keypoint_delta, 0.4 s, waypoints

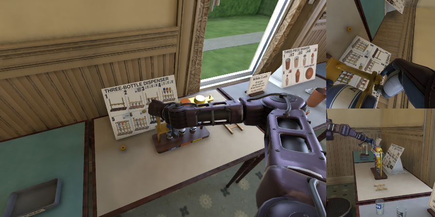R -19 437 461, 15 57 80, -98 0 19, 7, tips 11 27 103, 13 55 104, 5 38 53, -8 36 47, -18 34 43. Base. Head -23 43. Camera 708, 0 69 73, 100 0 0

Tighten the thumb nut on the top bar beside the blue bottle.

R470500505547499476565499485t507535481i507463479m500500500r500499501l500501499 B500500500
